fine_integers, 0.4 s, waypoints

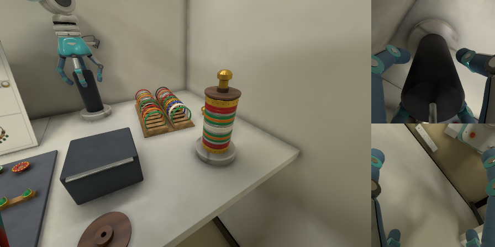R 335 -275 974, 0 0 -100, 30 95 0, 126, tips 0 -73 123, 72 0 123, 0 72 123, -72 0 123. L 368 612 933, 0 0 -100, 86 -50 0, 70, tips 0 42 123, 41 0 123, 0 -42 123, -42 0 123. Base. Head 34 31. Camera 151 51 1064, 70 48 -52, 56 -83 0
33505,-27480,97395,-4752,-31033,12,12610,0,-7257,12321,7239,0,12327,0,7239,12327,-7238,0,12328,36819,61190,93295,-27228,-15660,43,6995,0,4178,12261,4138,0,12259,0,-4156,12267,-4161,0,12286,0,0,0,5988,5495

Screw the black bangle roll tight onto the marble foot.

33485,-27505,97408,-4747,-31034,20,12610,0,-7254,12322,7235,0,12329,0,7237,12328,-7236,0,12328,36864,61215,93285,-27246,-15630,40,3759,0,2620,12041,2226,0,11892,0,-2224,11910,-2193,0,11925,48,-5,11,5985,5495
